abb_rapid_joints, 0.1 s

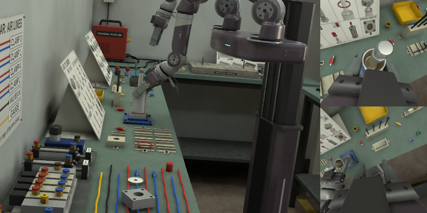R joints 27 -2 40 121 -1 6 1, 336 -328 313, 23 -12 -97, -45 -89 0, 50. L joints -41 52 44 79 2 -38 -1, 433 -127 120, 53 -43 -73, -64 -77 -1, 60. Torso joints 933. Base. Camera 927 1858 543, -28 -93 -22, -96 26 9
T_ROB_R: MoveAbsJ [26.7,-2.1,39.9,120.9,-1.2,6.4,1.1], vmax, fine, tool0;
T_ROB_R: g_MoveTo 49.7;
T_ROB_L: MoveAbsJ [-40.7,52.0,44.4,79.0,1.5,-38.3,-0.7], vmax, fine, tool0;
T_ROB_L: g_MoveTo 60.4;
Set_torso [933.1];
Set_base [0.0,0.0,0.0];

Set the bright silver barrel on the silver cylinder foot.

T_ROB_R: MoveAbsJ [26.7,-2.1,39.9,120.9,-1.1,6.4,0.9], vmax, fine, tool0;
T_ROB_L: MoveAbsJ [-40.4,52.0,44.4,79.0,0.4,-38.4,0.4], vmax, fine, tool0;
T_ROB_L: g_MoveTo 76.4;
Set_base [0.0,0.1,0.0];
